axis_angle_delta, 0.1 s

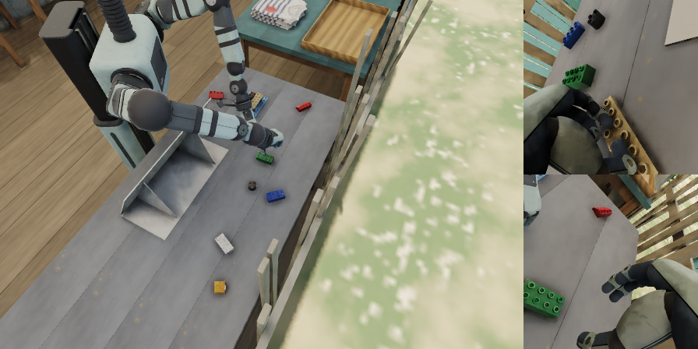R 500 -258 129, 0 0 -100, 71 70 0, 46, tips 13 10 104, 20 69 105, 5 69 105, -8 34 55. L 420 -96 4, 0 0 -100, -39 92 0, 9, tips 15 -24 89, 15 -54 91, 6 -36 60, -8 -34 54. Base. Camera 433 -855 945, 3 52 -86, 100 -5 1

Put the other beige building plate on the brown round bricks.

right position: 0.0 -0.1 -0.1; rotation: 0.11 0.22 -0.97 0.3; gripper: 4.7; thumb: 0.0 0.0 0.0; index: 0.0 0.1 0.0; middle: 0.0 0.1 0.0; ring: 0.0 0.0 0.0
left position: 0.0 0.0 -0.1; rotation: -0.39 0.91 0.15 0.1; gripper: 0.0; thumb: 0.0 -0.6 -0.1; index: 0.1 0.4 -0.1; middle: 0.0 0.0 -0.3; ring: 0.0 0.0 -0.2
base: 0.0 0.0 0.0
